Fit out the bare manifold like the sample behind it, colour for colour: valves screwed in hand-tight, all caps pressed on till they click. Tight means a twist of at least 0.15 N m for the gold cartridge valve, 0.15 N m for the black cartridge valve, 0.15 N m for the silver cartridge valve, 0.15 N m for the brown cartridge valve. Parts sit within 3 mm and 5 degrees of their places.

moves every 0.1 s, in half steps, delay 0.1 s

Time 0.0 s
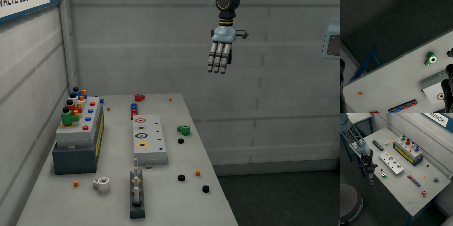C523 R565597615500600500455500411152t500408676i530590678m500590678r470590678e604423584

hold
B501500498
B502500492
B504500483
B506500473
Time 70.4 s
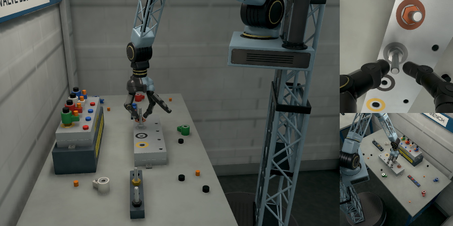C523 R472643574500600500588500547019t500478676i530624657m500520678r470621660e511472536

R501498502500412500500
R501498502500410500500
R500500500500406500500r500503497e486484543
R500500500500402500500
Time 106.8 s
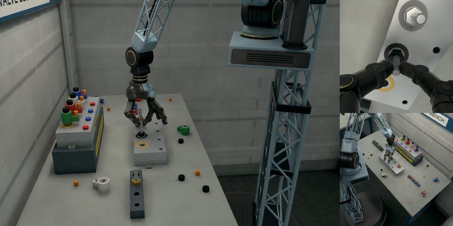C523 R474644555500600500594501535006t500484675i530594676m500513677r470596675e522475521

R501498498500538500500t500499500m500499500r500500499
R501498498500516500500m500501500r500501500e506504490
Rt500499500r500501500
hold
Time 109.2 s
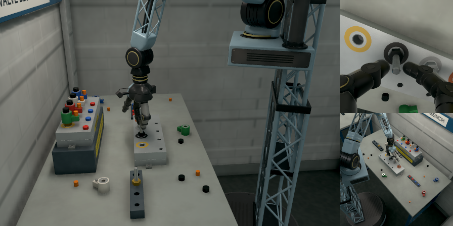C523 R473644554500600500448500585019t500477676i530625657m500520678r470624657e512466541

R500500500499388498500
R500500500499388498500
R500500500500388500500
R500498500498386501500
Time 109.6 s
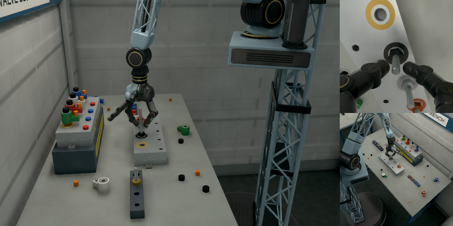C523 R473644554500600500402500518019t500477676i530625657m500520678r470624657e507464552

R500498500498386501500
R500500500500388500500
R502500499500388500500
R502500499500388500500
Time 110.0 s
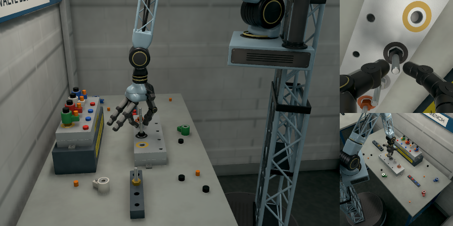C523 R473644554499600500421500439019t500477676i530625657m500520678r470624657e504463560

R501500502500388500500e492500525
R501500502500388500500
R500500500500386500500
R501498502500386500500
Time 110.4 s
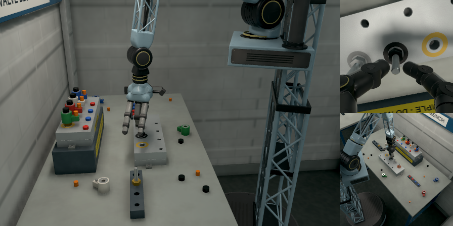C523 R474644554500600500493500400019t500477676i530625657m500520678r470624657e502463566

R501500502500388500500
R501500502500388500500
R500500500500388500500
R498500501500388500500
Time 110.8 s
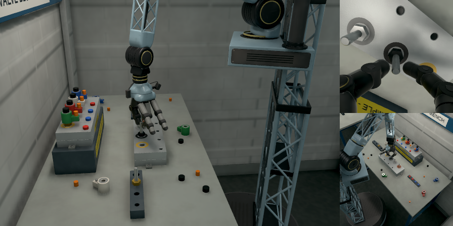C523 R474644554500600500569500428019t500477676i530625657m500520678r470624657e500463574

R501500502500388500500
R501500502498388501500
R501500502498410501500t500503500m500497500e491504536
R501500502501448502500t500505500m500496500e496502516
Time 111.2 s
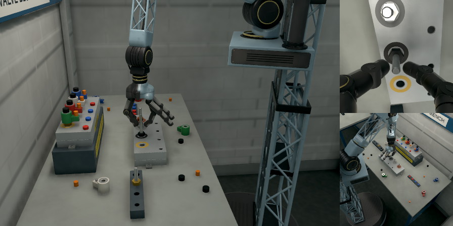C523 R474644554500600499600500502019t500477676i530625657m500520678r470624657e496465585

R501500498501480502500m500496500e499500504
R502500499500496500500t500505500m500496500
Rt500505500m500496500
Rt500499500m500496500
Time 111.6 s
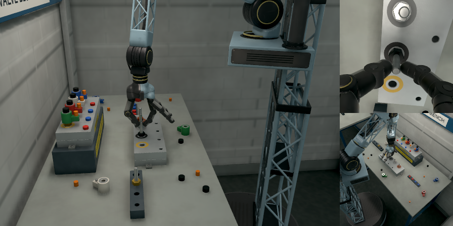C523 R474644554500600500598500517011t500482676i530625657m500516678r470624657e496466587

Rt500504498m500495498
R502500499500506500500t500512495i500497503m500483492r500495504
R501498498500514500500t500520491i500493506m500473486r500493506
R501498498500538500500t500522490i500491508m500470484r500492506
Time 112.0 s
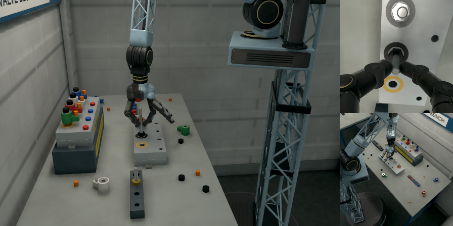C523 R474644554500600500599500514008t500483676i530623658m500514677r470622659e496465587

R501498498500574500500t500522490i500492507r500492506
R502498499500600500500i500492506r500492506
R502498499500608500500i500492506r500492505
R502498499500608500500i500494504r500492505
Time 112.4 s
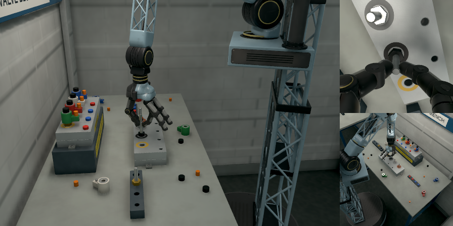C523 R474644554500600500591500460006t500484675i530613667m500513677r470613666e497464581

R501498498500608500500i500495504r500492505
R499498498500606500500i500497502r500492505
R499498498500606500500i500498501r500492505
R499498498500608500500i500499500r500492504e513496462
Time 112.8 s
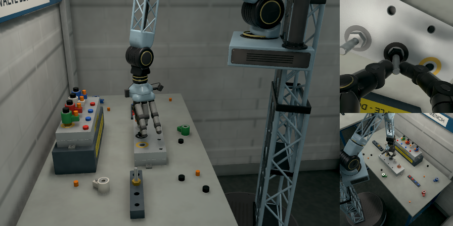C523 R474644554500600500537500407006t500484675i530607671m500513677r470603672e500463573

R500498500500608500500
R500498500500608500500
R500498500500606500500i500506496r500497501
R500498500500606500500
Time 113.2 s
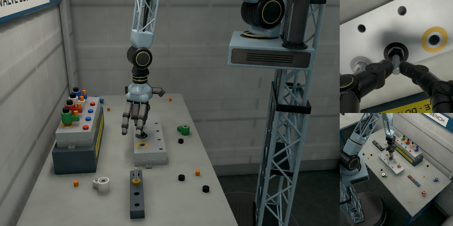C523 R474644554500600500459500409006t500484675i530601674m500513677r470596675e502463566

R500498500500606500500
R500498500500606500500
R500498500500606500500e515502463
R500498500500606500500
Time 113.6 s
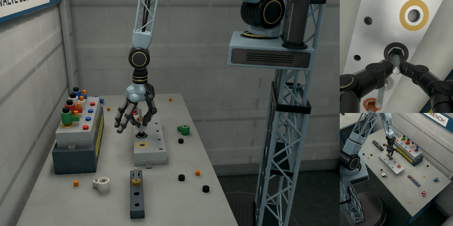C523 R474644554500600500407500464006t500484675i530603673m500513677r470594676e504463560

R500498500500606500500
R501498502500606500500
R501498502500606500500
R501498502500606500500e522508451
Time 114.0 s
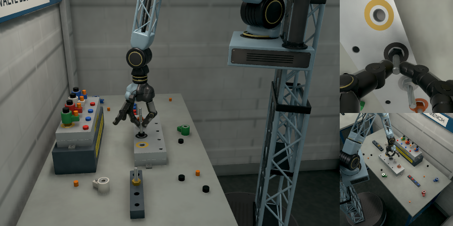C523 R474644554500600500409500541006t500484675i530603673m500513677r470594676e507464552

R501498502500606500500
R501498502500606500500
R501498502500606500500
R502498501500602500500
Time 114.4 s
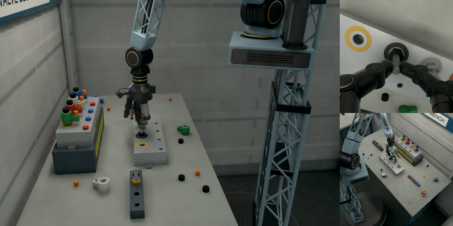C523 R474644554500600499465501594006t500484675i530603673m500513677r470594676e512466542

R502498501500600500500
R502498501500596500500e528522443
R502498501500594500500
R502498499502592499500
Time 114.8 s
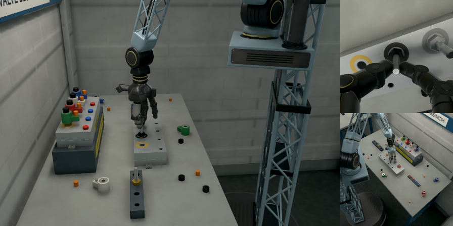C523 R474644554500600499536501593006t500484676i530603673m500513677r470594676e517470531

R502498499500590500500
R502498499500590500500
R502498499500588500500e518518466
R502498499500582500500
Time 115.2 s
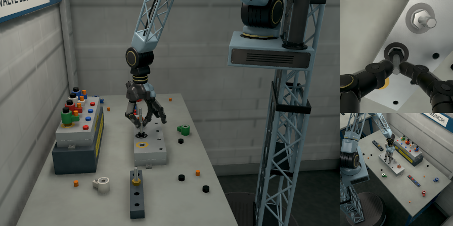C523 R474644554500600499586500550006t500484676i530603673m500513677r470594676e521474523

R502498499500572500500
R501498502500562500500e513514480
R501498502500550500500
R502498499500540500500
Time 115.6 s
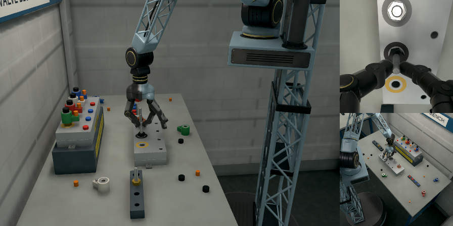C523 R474644554500600499600500503006t500484675i530603673m500513677r470594676e524477517

R501498502500526500500
R501498504500512500500
hold
hold
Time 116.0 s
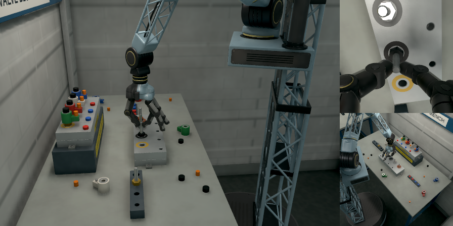C523 R474644554500600499599500487006t500484675i530603673m500513677r470594676e525478516

R502500501t500515493i500503498m500479490
R502502501t500504499i500501499m500493498
Rt500499500i500501500m500501500
R501500502500494500500
R501500504500464500500t500499500m500501500e494496508
R502500506500434500500
R501500504500418500500t500497500i500502499m500503500r500504498
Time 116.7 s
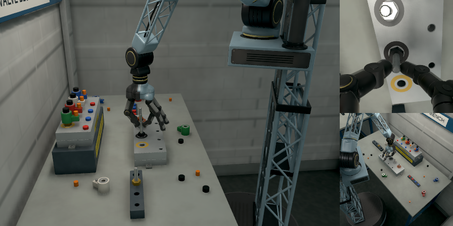C523 R474644554500600500600500497010t500482676i530603674m500515678r470594676e524478516

R501500502500414500500t500493499i500510494m500508500r500514493e486484526
R500498500500414500500t500488499i500512492m500512500r500520489
R500500500500420500500t500487499i500508494m500512500r500520488
R500508500497450503500t500489500i500511491m500511500r500516489e477488531
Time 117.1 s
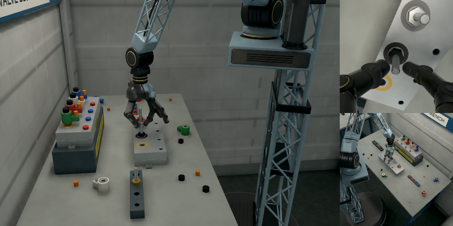C523 R474644554500600500584500555022t500476676i530610669m500522678r470606671e521474522

R501516502495482505500r500511491
R501524502i500510492
R501530502i500506495r500503497
R500532500498502501500i500505496r500503497
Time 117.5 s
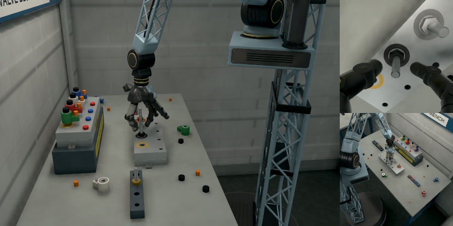C523 R474647554498600498569503572043t500466675i530616664m500532678r470621661e517474527

R501530502i500505496r500503497
R501520502r500503497
R500512500t500501500i500505495m500499500r500505495
Rt500504500m500496500
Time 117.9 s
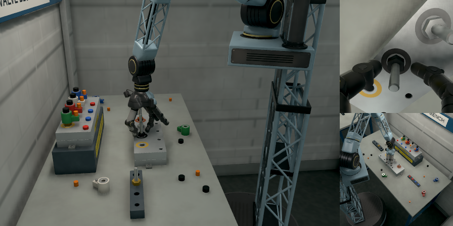C523 R474653554498600497570504572044t500465675i530621660m500533678r470619662e512478529

R500502500t500508500m500492500
Rt500511500m500490500
Rt500511500m500489500
Rt500501500m500499500
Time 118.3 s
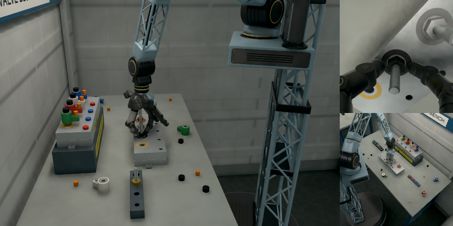C523 R474654554498600497570504572031t500472675i530620661m500526678r470619662e512478529

Rt500504499i500503497m500492498r500504496
Rt500512495i500500499m500481492r500501499
Rt500520492i500497503m500470486r500497502
Rt500520492i500495504m500471486r500495504
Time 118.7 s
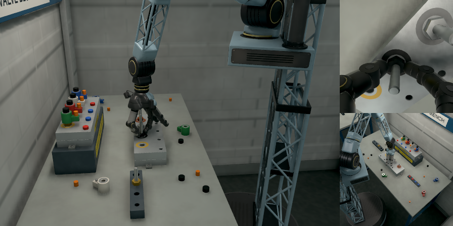C523 R474654554498600497570504572021t500476675i530617663m500521677r470617663e512478529

Rt500521492i500495504m500470486r500495504
Ri500494504r500497502
Rt500520492i500495504r500498501
Rr500498501
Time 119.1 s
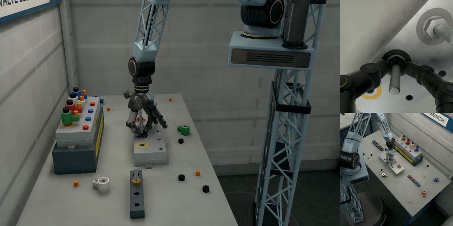C523 R474654554498600497570504572020t500477675i530610669m500520677r470610669e512478529

Rr500496502
Rr500495503
R502498501500506500500i500499500r500494503
R502498501500512500500i500499501r500494503
R502498499500516500500i500497501
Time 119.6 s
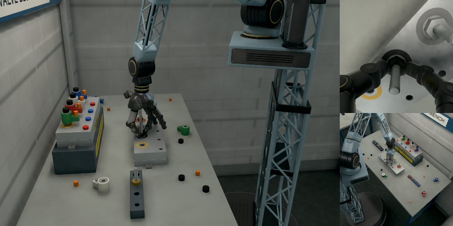C523 R474654554498600497571504571020t500477675i530608670m500520677r470604672e512478529

R502498499500518500500i500496502r500495502
R502500499500520500500i500497502r500495502e508504490
R502500501500518500500i500495503r500495502
R502500501500514500500
